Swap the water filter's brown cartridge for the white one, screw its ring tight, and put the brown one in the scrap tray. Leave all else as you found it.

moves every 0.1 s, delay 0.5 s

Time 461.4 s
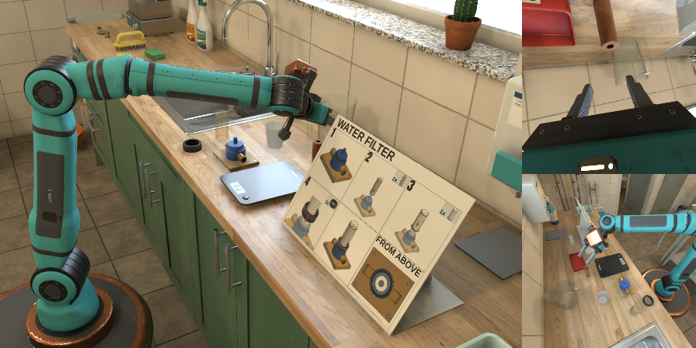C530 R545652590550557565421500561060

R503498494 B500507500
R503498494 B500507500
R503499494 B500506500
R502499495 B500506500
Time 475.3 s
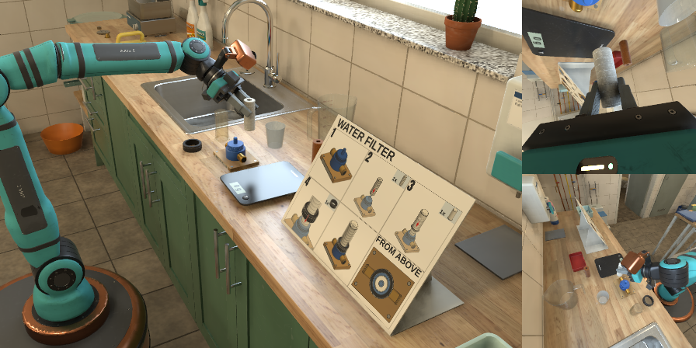C530 R493650599574557464544500590031

hold
R499499500
hold
hold
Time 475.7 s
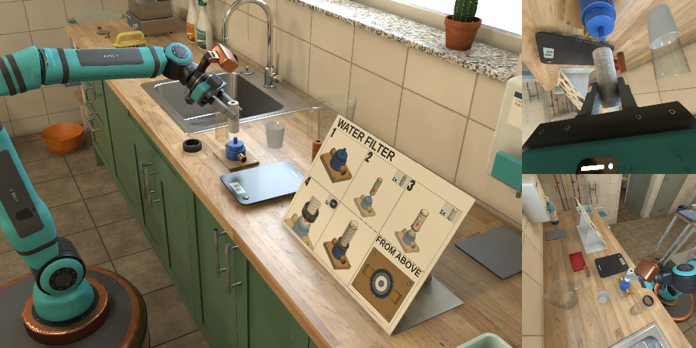C530 R483654603576557469538500593031

hold
R499499499
hold
R499499498
hold
R499499499
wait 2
R501499500
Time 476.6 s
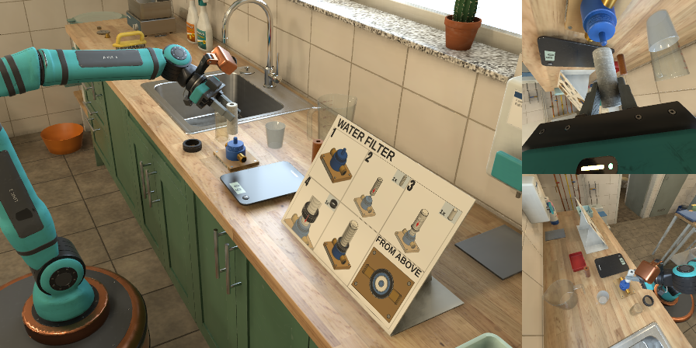C530 R483655603576557469538500593031

R502500500
R503501501
R503502501
R503503501
R503504500
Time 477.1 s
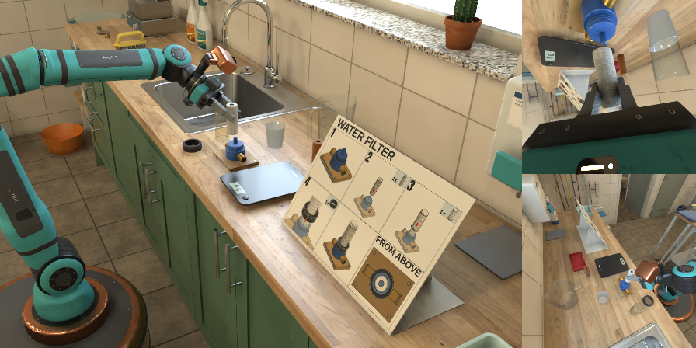C530 R483655603576557469538500593031

R502504500
hold
R499500500
R499499500
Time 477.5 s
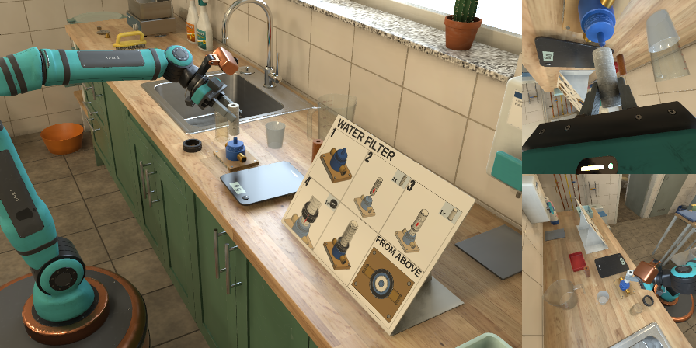C530 R484656603576557469538500593031

hold
hold
R499500499
R498501499
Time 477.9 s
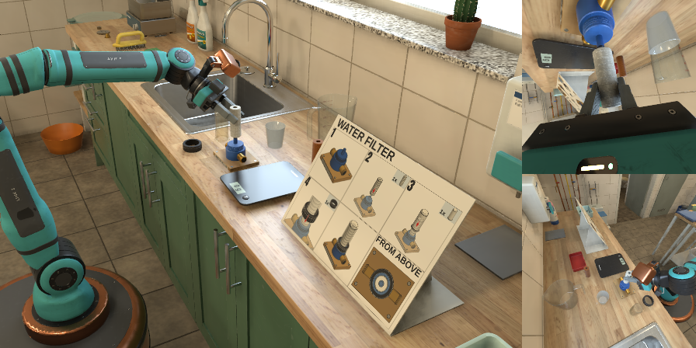C530 R485658604576557469538500593031

R498503499
R498504499
R499505499
R499505499
R499506499
R499507499
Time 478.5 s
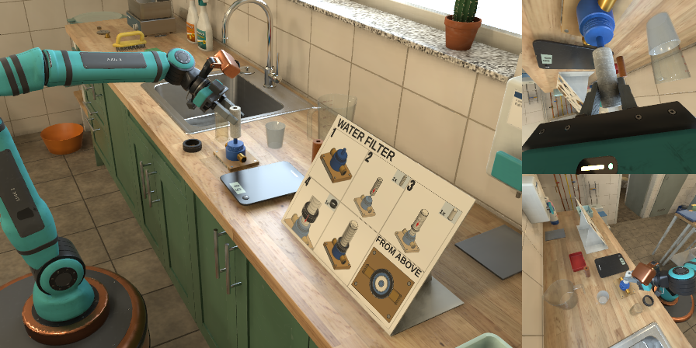C530 R485658604576557469538500593031

R499507499
R500506499
R500506499
R500505499
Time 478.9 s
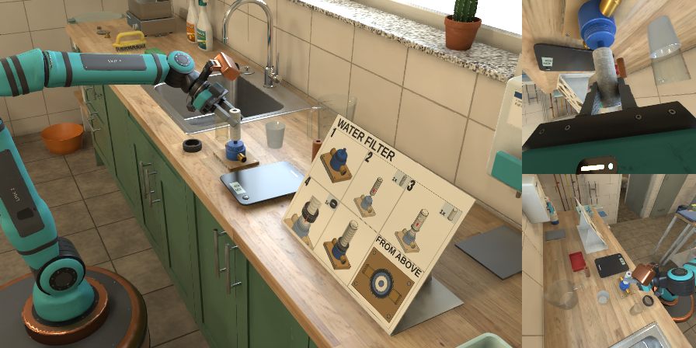C530 R485660604576557469538500593031

R499504499
R499503500
hold
hold
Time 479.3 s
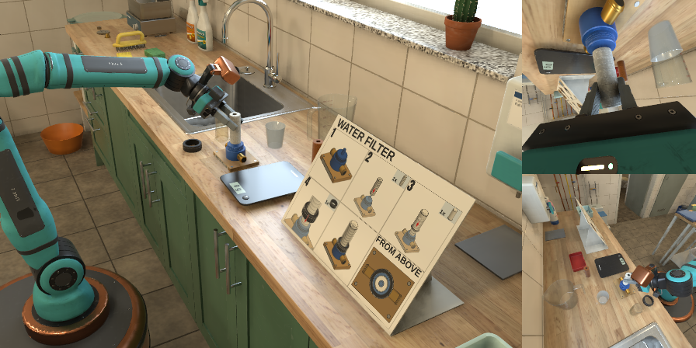C530 R485663604576557469538500593031

R499501499
R499500500
R499498499
R499496499
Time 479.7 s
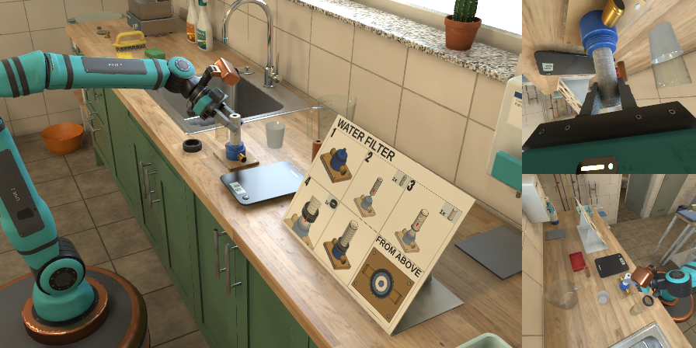C530 R485664604576556469538500593031

hold
hold
R499498500
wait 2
R500495499
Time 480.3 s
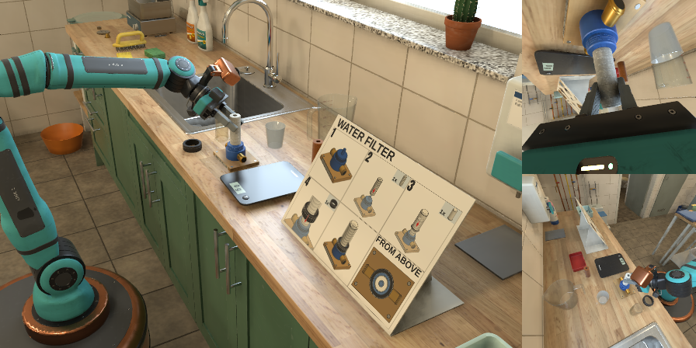C530 R485664604576557469538500593031

R500492498
R500488499
R500487499
R499488500
R499491500
R499496500
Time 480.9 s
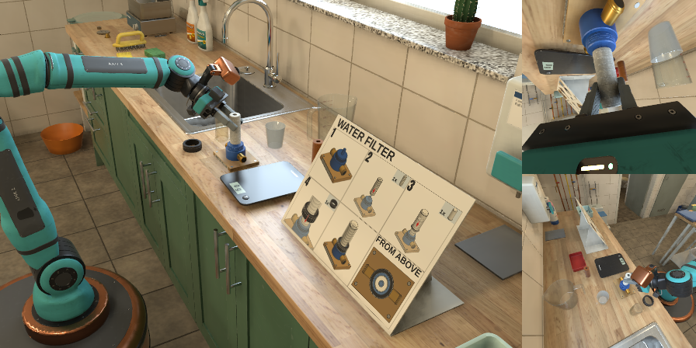C530 R485663604576557469538500593031

R499502500
R499507500
R499509500
R499510499
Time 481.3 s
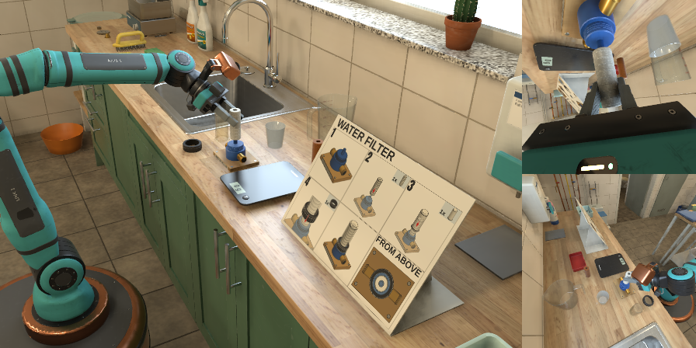C530 R485659604576557469538500593031

R499510499
R498510498
R498508498
R499507499
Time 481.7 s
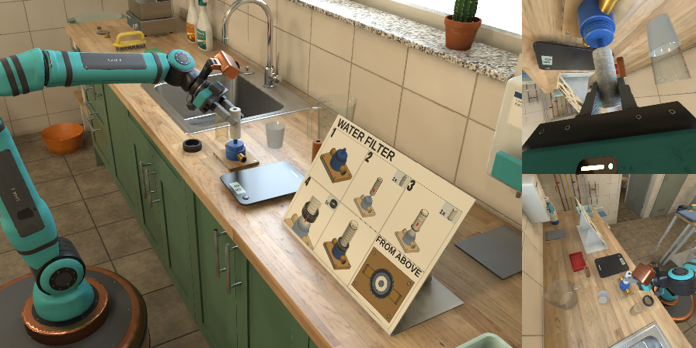C530 R485659604576557469538500593031

R499506499
hold
hold
R500504499
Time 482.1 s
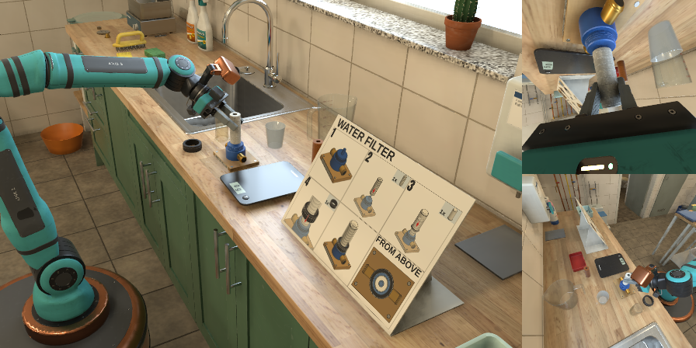C530 R485663604576557469538500593031

R500502499
R500500498
R500499498
hold
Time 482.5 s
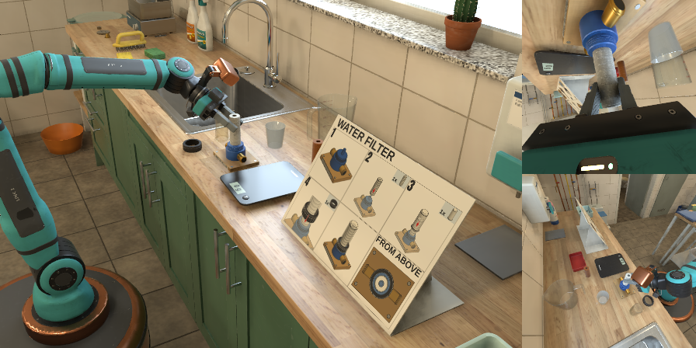C530 R485664604577556469538499593031

R499498499
hold
hold
R499499499500500500527
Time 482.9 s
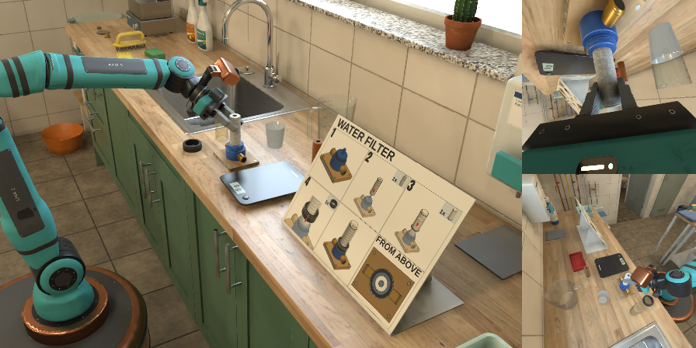C530 R485664604576557469538500593031

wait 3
R498498501
R496497502
R492495504
R488493505
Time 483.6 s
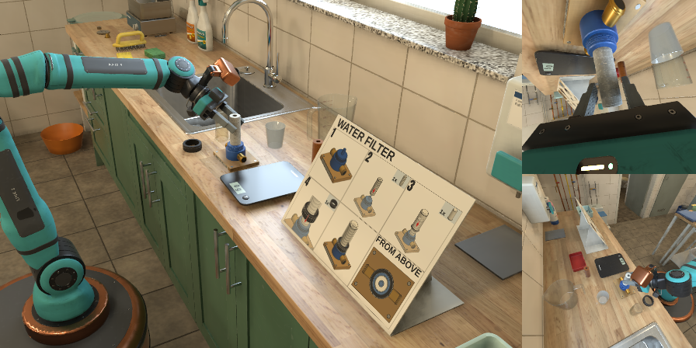C530 R485664603576557469538500593055

R484491506500500500503
R481490506
R481490506500500500504
R482490507
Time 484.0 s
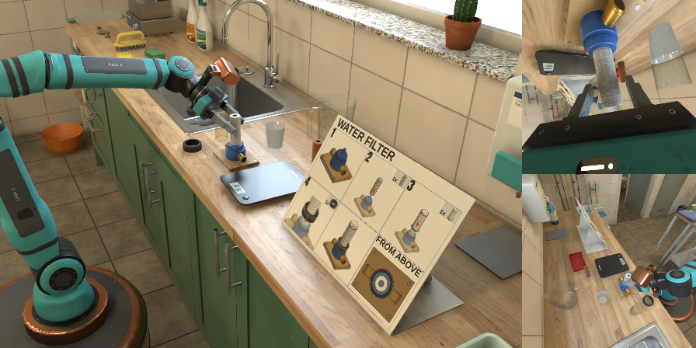C530 R485664604576557469538500593058

R487492506
hold
hold
R499499499
